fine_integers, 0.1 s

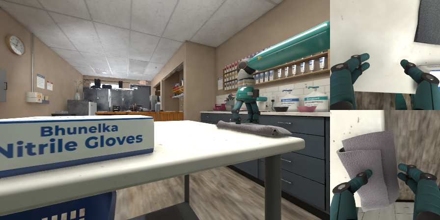R 495 -497 876, 0 5 -100, 0 -100 -5, 57, tips 0 -38 145, 12 37 147, -12 37 147. L 498 291 971, 29 0 -96, 1 -100 0, 70, tips 0 44 146, 12 -42 147, -12 -43 147. Head -20 0. Camera 173 -30 928, 94 -33 0, -33 -94 0
49491,-49744,87644,-30895,-57,-14,5742,0,-3778,14510,1152,3685,14655,-1151,3663,14680,49830,29106,97124,-31043,-136,-4659,6986,0,4418,14569,1151,-4246,14690,-1151,-4309,14673,-3410,-42

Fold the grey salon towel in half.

49486,-49748,87743,-30909,-59,0,5796,0,-3808,14522,1151,3716,14658,-1151,3745,14682,49870,29094,97097,-31043,-135,-4654,6966,0,4448,14570,1152,-4279,14691,-1151,-4272,14672,-3410,-42
